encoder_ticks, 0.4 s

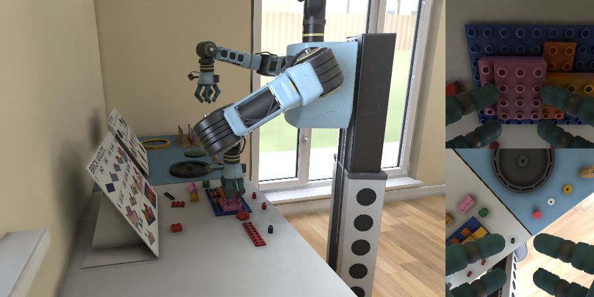R joints 84 75 -71 112 -87 103 -33, 421 -340 317, 0 0 -100, -34 -94 0, 22, tips 19 -19 109, 19 19 109, -19 20 109, -19 -20 109. L joints 61 14 -104 104 -123 78 25, 295 -21 35, 0 0 -100, 32 -95 0, 33, tips 19 25 109, 19 -24 109, -19 -24 109, -19 24 109. Torso joints 713. Base. Camera 211 1041 511, 10 -96 -27, -99 -10 -1
3001,2904,1244,3325,1063,3221,1672,22,19,-19,109,19,19,109,-19,20,109,-19,-20,109,2742,2207,866,3228,649,2939,2335,33,19,25,109,19,-24,109,-19,-24,109,-19,24,109,713,0,0,2048

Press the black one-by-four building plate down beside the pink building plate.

3000,2904,1243,3324,1063,3220,1671,22,19,-19,108,19,19,109,-19,19,109,-19,-20,109,2772,2208,932,3219,718,2978,2361,24,19,20,108,19,-18,107,-19,-18,107,-19,18,107,713,0,0,2048
